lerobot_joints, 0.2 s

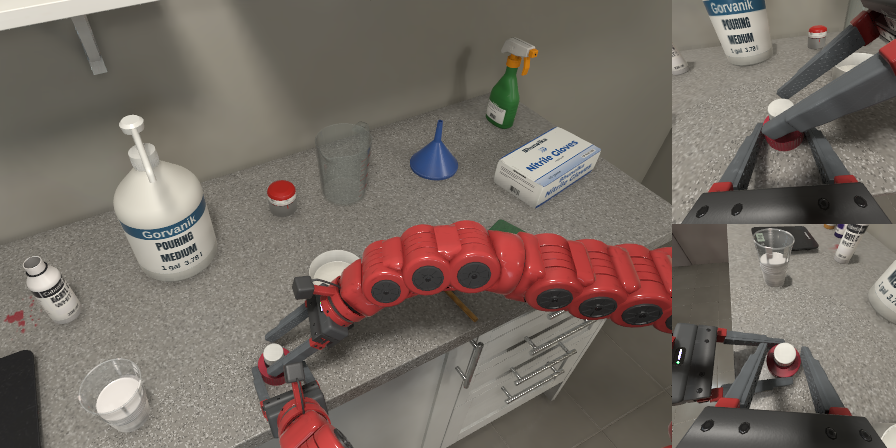R joints -22 31 -18 2 14 -19 164, 563 468 59, 22 69 -69, 95 -31 0, 49. L joints 61 9 5 31 63 -33 155, 560 470 17, 88 -6 -47, -7 -100 0, 56. Torso joints 585. Camera 153 552 746, 64 -31 -71, -45 -89 -2
{"right_j1.pos": -22.2, "right_j2.pos": 31.2, "right_j3.pos": -17.8, "right_j4.pos": 2.4, "right_j5.pos": 14.0, "right_j6.pos": -19.1, "right_j7.pos": 163.9, "right_grip.pos": 61, "left_j1.pos": 60.5, "left_j2.pos": 8.8, "left_j3.pos": 4.8, "left_j4.pos": 30.7, "left_j5.pos": 63.0, "left_j6.pos": -32.5, "left_j7.pos": 154.8, "left_grip.pos": 70, "t1.pos": 584.9}

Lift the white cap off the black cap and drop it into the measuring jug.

{"right_j1.pos": -22.8, "right_j2.pos": 31.3, "right_j3.pos": -17.4, "right_j4.pos": 2.3, "right_j5.pos": 14.3, "right_j6.pos": -19.1, "right_j7.pos": 163.6, "right_grip.pos": 11, "left_j1.pos": 60.5, "left_j2.pos": 8.8, "left_j3.pos": 4.8, "left_j4.pos": 30.7, "left_j5.pos": 63.0, "left_j6.pos": -32.5, "left_j7.pos": 154.7, "left_grip.pos": 58, "t1.pos": 584.8}
